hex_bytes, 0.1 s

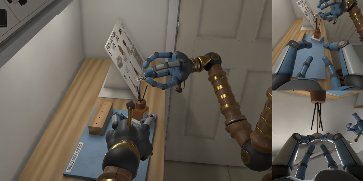R 60 541 992, -94 0 -35, 25 -70 -67, 33, tips 0 -26 179, 27 0 179, 0 26 179, -27 0 179. L 5 601 716, 10 41 91, 73 -65 21, 60, tips 0 40 179, 40 0 179, 0 -40 179, -40 0 179. Camera 787, 1 53 85, 100 -2 0

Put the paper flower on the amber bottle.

8008007E2800800800CCB800800800800800800800800800800800800800800800800800800B11800800800800800800800800800800800800
